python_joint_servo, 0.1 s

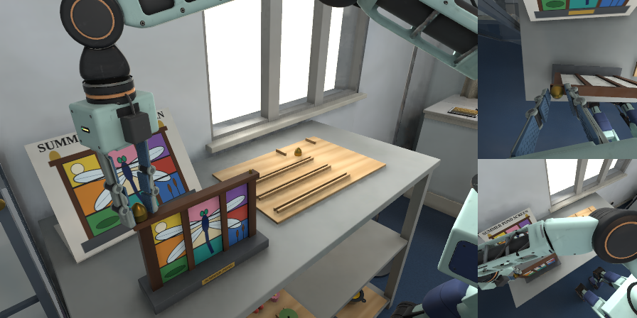R joints -16 57 54 67 -44 77 -123, 485 415 216, 0 -1 -100, 16 -99 1, 34. Torso joints 380. Base. Camera 83 585 504, 62 -63 -46, -72 -69 -3
arm.servo_j([-0.274, 0.990, 0.943, 1.172, -0.774, 1.336, -2.153])
arm.gripper.move(0.034)
torso.move(0.380)
base.move(0.000, 0.000, 0.000)

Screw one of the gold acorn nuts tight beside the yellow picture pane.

arm.servo_j([-0.282, 0.979, 0.921, 1.174, -0.753, 1.328, -2.049])
arm.gripper.move(0.020)
